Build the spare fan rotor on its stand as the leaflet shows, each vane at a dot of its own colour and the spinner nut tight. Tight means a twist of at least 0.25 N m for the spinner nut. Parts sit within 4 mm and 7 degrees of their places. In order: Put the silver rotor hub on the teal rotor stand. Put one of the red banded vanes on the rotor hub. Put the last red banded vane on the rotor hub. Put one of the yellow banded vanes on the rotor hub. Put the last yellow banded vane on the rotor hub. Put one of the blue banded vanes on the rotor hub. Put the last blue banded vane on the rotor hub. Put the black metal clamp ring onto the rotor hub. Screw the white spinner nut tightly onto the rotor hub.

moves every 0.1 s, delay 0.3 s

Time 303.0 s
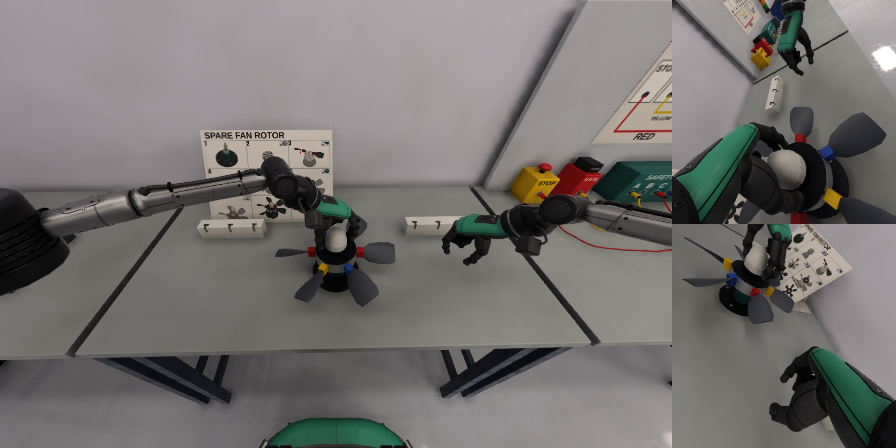C543 R577611338500600499429500570020t515523624i516571626m506544574r490540566l479539560e628535251 L501603342500600500412500452066t515494624i524413626m506413625r490460566l478461559e408546289 E500539

L500500500500457500500e521503511
L501500500500457501500
L501500501500457501500
L500500500500456501500e536505514
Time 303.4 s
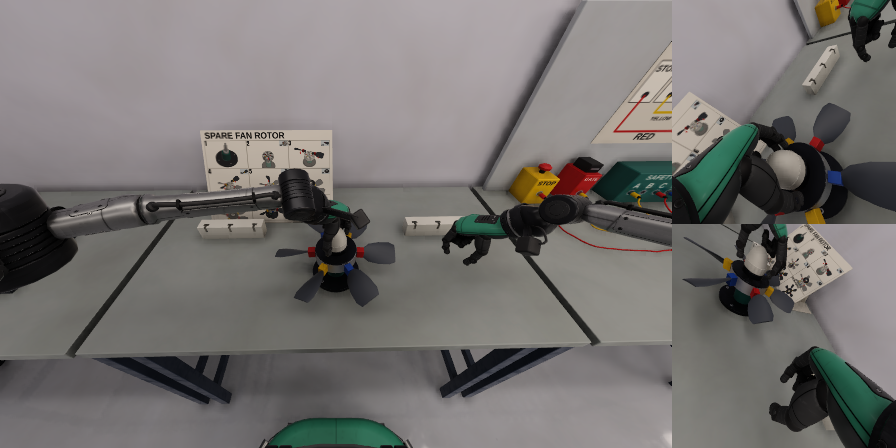C543 R577611338500600499429500570020t515523624i516571626m506544574r490540566l479539560e628535251 L501603342500600500456500410066t515494624i524413626m506413625r490460566l478461559e410546290 E500539

L500500500499456501500
L500500499499457501500
L500500499499457501500e540506508
L500500499499459501500e537495507
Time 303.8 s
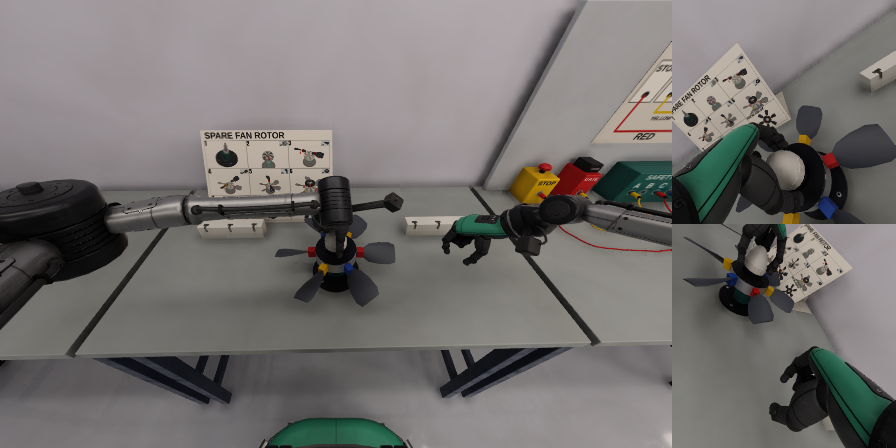C543 R577611338500600499429501570020t515523624i516571626m506544574r490540566l479539560e628535251 L502603342501600501523500403066t515494624i524413626m506413625r490460566l478461559e422548295 E500539

L500500499499467501500e531485506
L500500499499477501500e522484504
L499500499499488501500
hold
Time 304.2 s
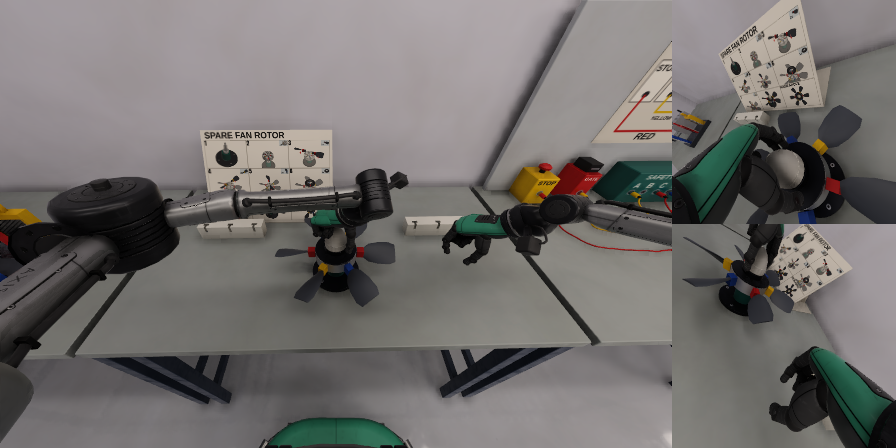C543 R577611338500600499429500570020t515523624i516571626m506544574r490540566l479539560e628535251 L502603342501600500573499432066t515494624i524413626m506413625r490460566l478461559e437549299 E500539

hold
hold
Lt500496500i500503500m500504500
Lt500494500i500504500m500505500
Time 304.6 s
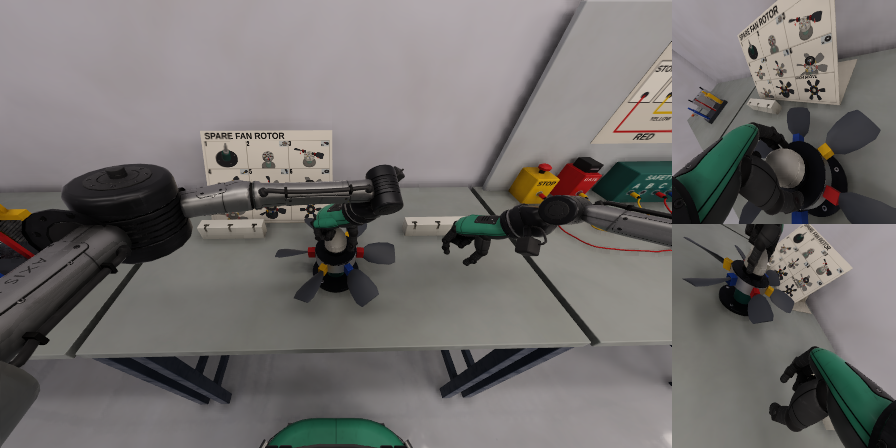C543 R577611338500600499429501570020t515523624i516571626m506544574r490540566l479539560e628535251 L501604342500600499583500444066t515494624i524413626m506413625r490460566l478461559e442545300 E500539

Li500504500m500505500
Lt500495500i500504500m500505500
Lt500496500i500505500m500505500
Lt500496500i500505500m500505500
Lt500496500i500505500m500499500
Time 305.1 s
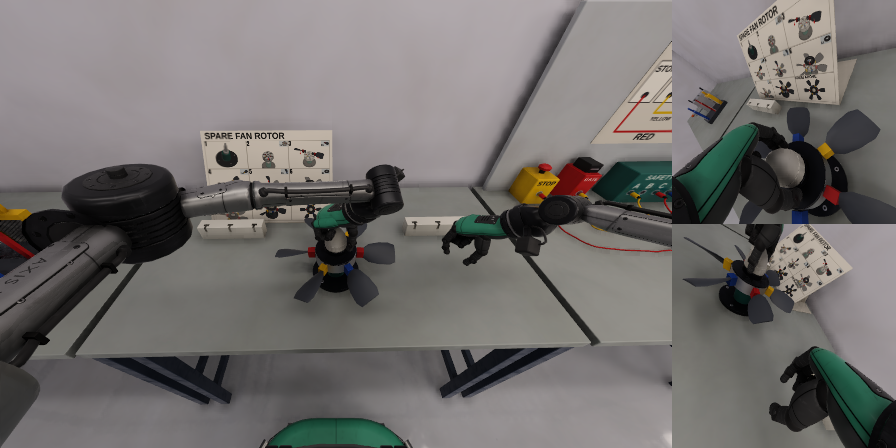C543 R577611338500600499429500570020t515523624i516571626m506544574r490540566l479539560e628535251 L502604342500600499582500443057t515489624i524417626m506418625r490460566l478461559e442545300 E500539

Lt499500500i500501500m500501500
Lt500494499i500503499m500504499r500500499
Lt501487498i499506499m500508498r500500497l501500497
Lt501483498i499509499m500510498
L500499500t501484498r500500497
Lt501483497i499510499m500510498r500500497l501500498
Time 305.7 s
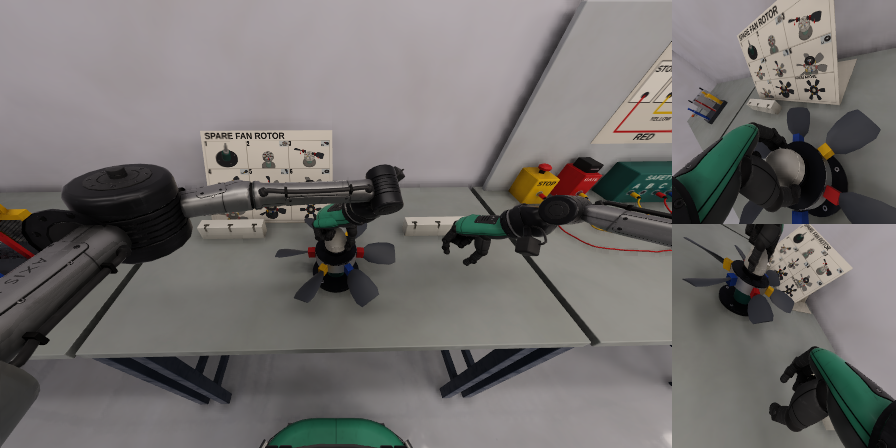C543 R577611338500600499429500570020t515523624i516571626m506544574r490540566l479539560e628535251 L501604342500600499582500443050t515485624i524421626m506420626r490460566l478461559e442545300 E500539

Ll500500498
Lr500500497l500500498
L500499500500502500500r500500497l500500498
L500500500500508500500
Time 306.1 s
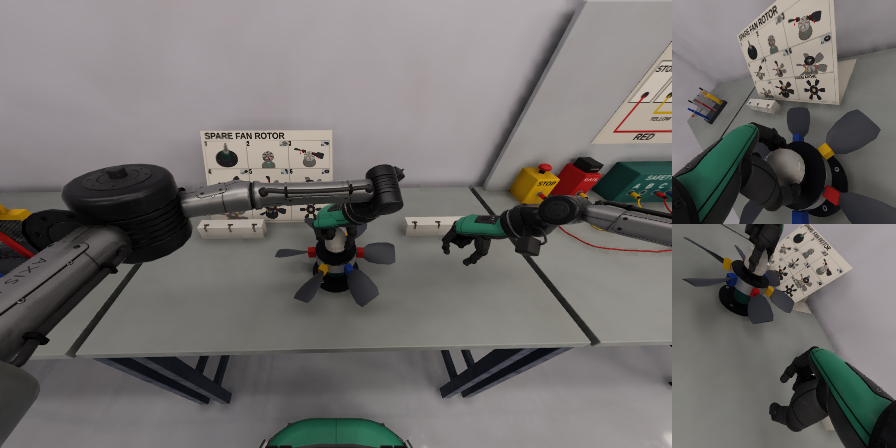C543 R577611338500600499429501570020t515523624i516571626m506544574r490540566l479539560e628535251 L502604342500600499582500443047t516483624i524422625m506422625r490460561l479460555e442545300 E500539

L500500500501516500500r500499497l500499498
L500500500501525500500
L500501500500531500500
L500501500500533500500i499509499r499499499l500499499
L500501500500534500500
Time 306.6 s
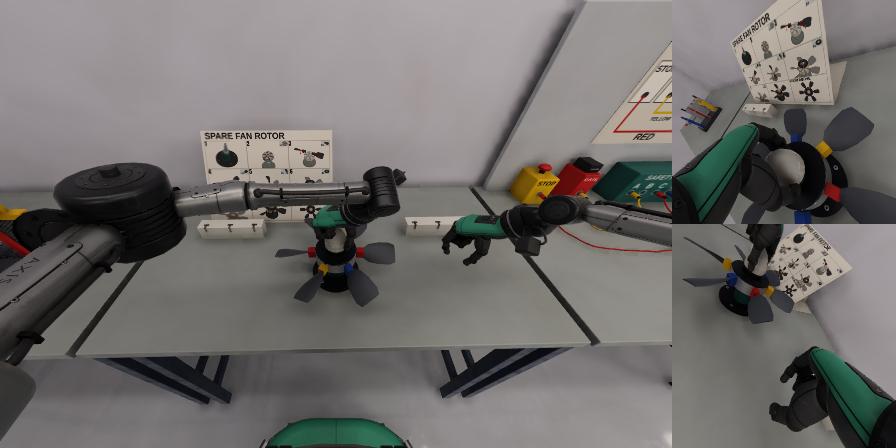C543 R577611338500600499429500570020t515523624i516571626m506544574r490540566l479539560e628535251 L501604342500600500576500435047t516484624i524422625m506422625r490460558l479460553e440545300 E500539

L500501500500534500500
L500501500500534500500i500508499r500498499
L500501500500534499500
L500501500500534499500
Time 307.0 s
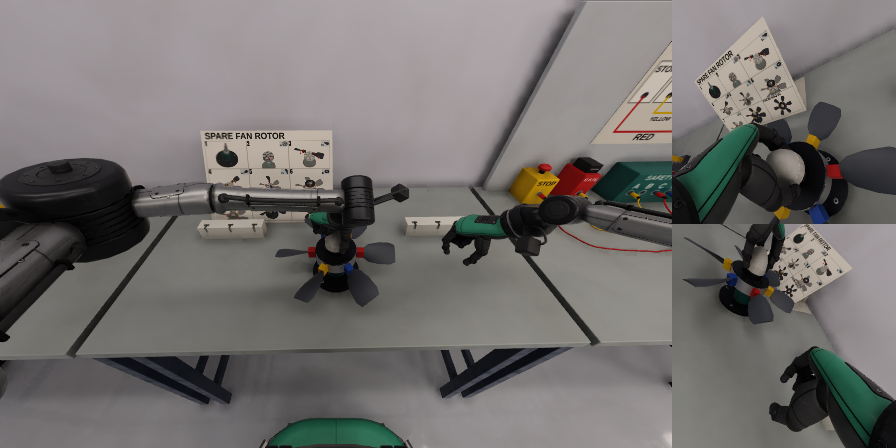C543 R577611338500600499429500570020t515523624i516571626m506544574r490540566l479539560e628535251 L501604342499600500539500408047t515484624i523423625m506422625r490458557l478459551e429543298 E500539

L500501500500534499500
L501500500500534500500
L501500501500534500500
L501501501500534499500
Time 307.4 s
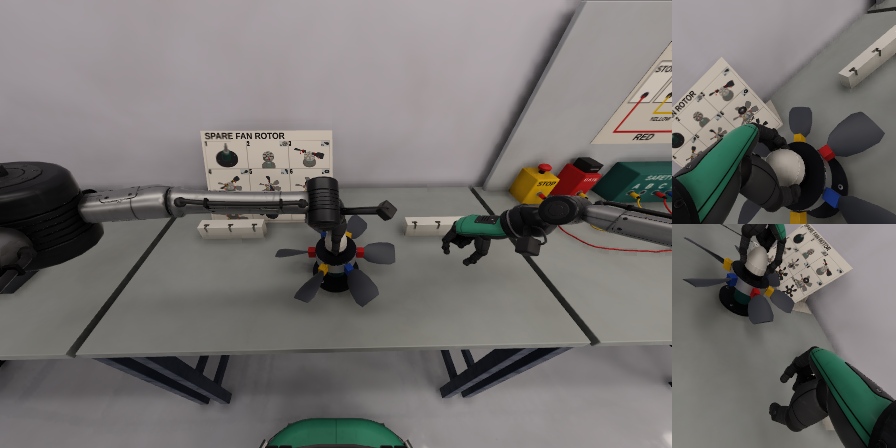C543 R577611338500600499429500570020t515523624i516571626m506544574r490540566l479539560e628535251 L501604342500600500491500400047t515484624i524423625m506422625r490457556l478459551e417542294 E500539

L500501500500534499500
L500500500500534500500
L500500501500534500500
L501500501500534499500
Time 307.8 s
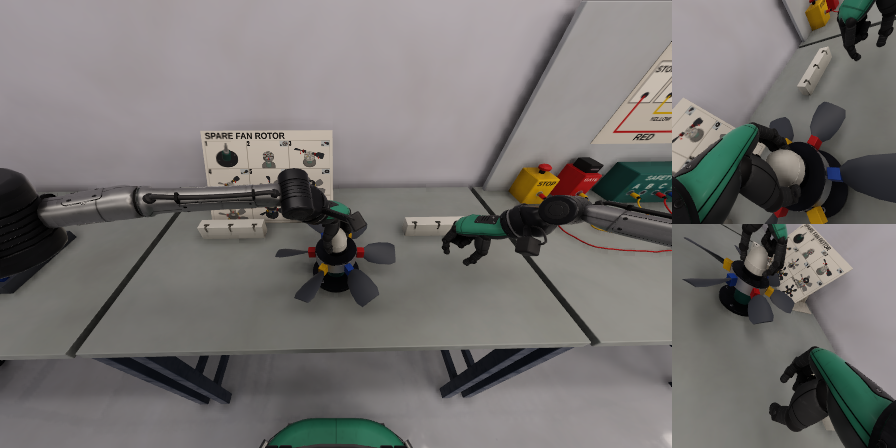C543 R577611338500600499429500570020t515523624i516571626m506544574r490540566l479539560e628535251 L501604342499600500445500417047t515485624i524424625m506423625r490457556l478459551e410541290 E500539

L501501501500534499500
L501501501500534500500
L501501500500534500500
L501500500500535500500
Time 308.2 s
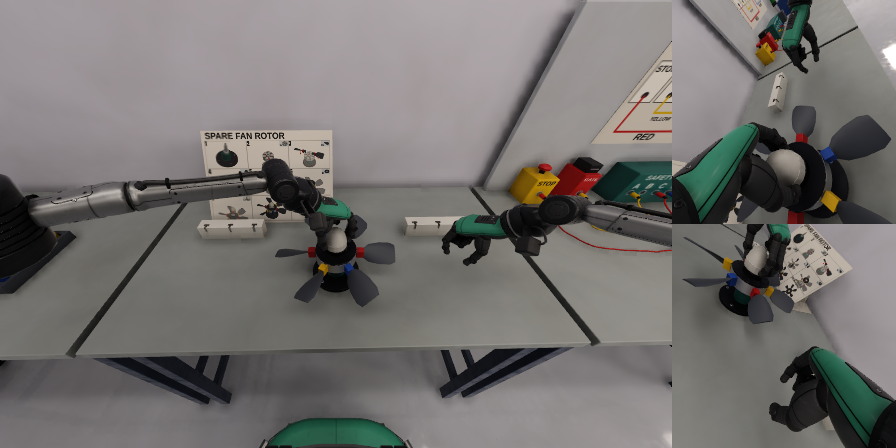C543 R577611338500600499429500570020t515523624i516571626m506544574r490540566l479539560e628535251 L501604342499600500415500447047t516485624i524424625m506423625r490457556l478459551e408542289 E500539

L501501500500535500500
L501501500500535500500
L501501500500534500500
L501501500499534500500t498482497m500507498
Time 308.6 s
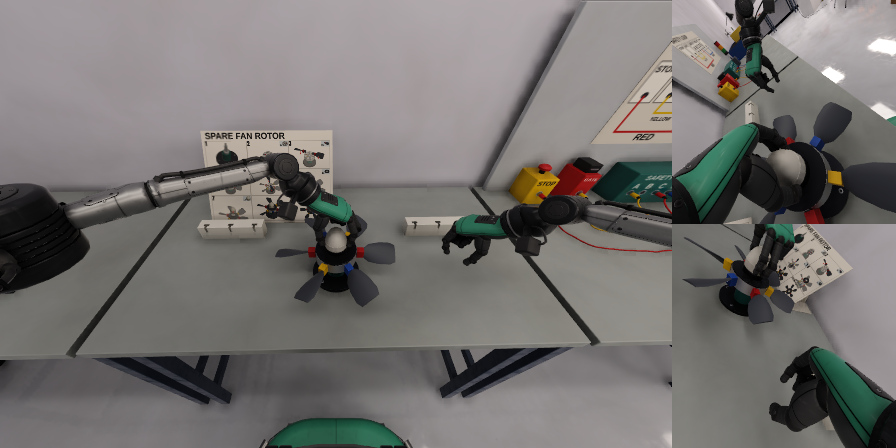C543 R577611338500600499429500570020t515523624i516571626m506544574r490540566l479539560e628535251 L501604343500600501400500498047t517485624i524424625m506423625r490457556l478459551e414547292 E500539

L501501500499535500500
L501501500500535500500
L501501500500535501500
L501501500500533501500
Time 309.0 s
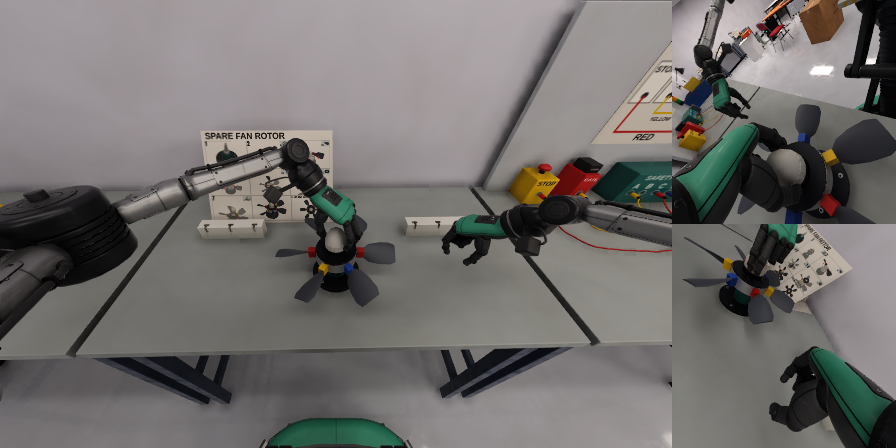C543 R577611338500600499429501570020t515523624i516571626m506544574r490540566l479539560e628535251 L501604343501600501408500539047t517485624i524424625m506423625r490457556l478459551e425550296 E500539

L502500500500527501500t497481497
L502500500500519501500
hold
hold
